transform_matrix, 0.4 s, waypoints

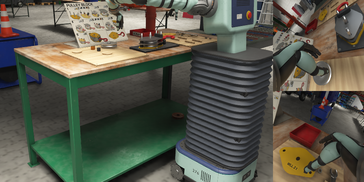R 632 -212 993, 0 44 -90, 100 0 0, 57, tips 13 -8 104, 13 86 105, 5 37 62. L 515 382 987, 1 -1 -100, -57 82 -1, 44, tips 12 -11 104, 17 -67 105, 3 -67 105. Base. Camera -866 1477 1248, 70 -62 -35, -66 -75 1
right matrix: -0.003 1.000 -0.003 0.632 0.900 0.004 0.436 -0.212 0.436 -0.001 -0.900 0.993; gripper: 0.057; thumb: 0.013 -0.008 0.104; index: 0.013 0.086 0.105; middle: 0.005 0.037 0.062
left matrix: -0.823 -0.568 0.009 0.515 -0.568 0.823 -0.011 0.382 -0.001 -0.014 -1.000 0.987; gripper: 0.044; thumb: 0.012 -0.011 0.104; index: 0.017 -0.067 0.105; middle: 0.003 -0.067 0.105
base: 0.000 0.000 0.000

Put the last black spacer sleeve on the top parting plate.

right matrix: -0.003 1.000 -0.003 0.633 0.900 0.004 0.436 -0.212 0.436 -0.001 -0.900 0.993; thumb: 0.013 -0.007 0.104
left matrix: -0.607 -0.795 0.006 0.557 -0.795 0.607 -0.004 0.515 -0.001 -0.007 -1.000 0.953; thumb: 0.012 -0.011 0.105; middle: 0.003 -0.068 0.105
